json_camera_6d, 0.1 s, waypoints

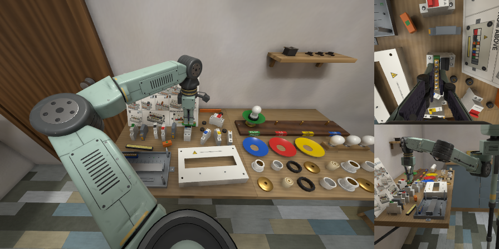R 8 -21 605, 0 73 68, 10 -68 73, 7. Base. Head 0 42. Camera 516, 0 -74 -67
{"arm": {"position": [0.008, -0.021, 0.605], "rotation": [-0.995, -0.066, 0.074, 0.099, -0.677, 0.730], "gripper": 0.007}, "base": [0.000, 0.000, 0.000], "head": [0.001, 0.734]}

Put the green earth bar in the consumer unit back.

{"arm": {"position": [-0.071, 0.017, 0.563], "rotation": [-0.997, -0.048, 0.055, 0.073, -0.672, 0.737], "gripper": 0.000}, "base": [0.000, 0.000, 0.000], "head": [-0.013, 0.732]}
